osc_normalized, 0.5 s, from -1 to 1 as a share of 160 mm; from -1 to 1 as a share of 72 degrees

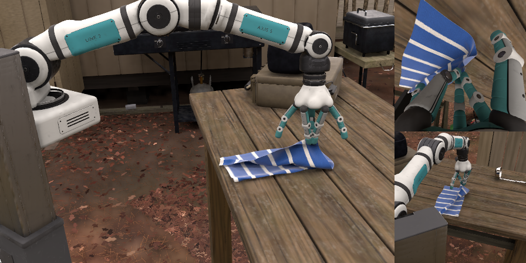R 479 -596 92, -12 -6 -99, -88 -46 13, 0, tips 0 -9 149, 89 -29 145, 4 3 150, -6 4 150, -89 -29 145. Camera -575 -1032 627, 72 57 -41, 60 -80 -6

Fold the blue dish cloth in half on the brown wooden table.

[0.502, 0.187, -0.220, -0.052, 0.043, 0.236, 0.54, 0.000, 0.000, 0.000, 0.000, 0.000, 0.000, 0.000, 0.000, 0.000, 0.000, 0.000, 0.000, 0.000, 0.000, 0.000]
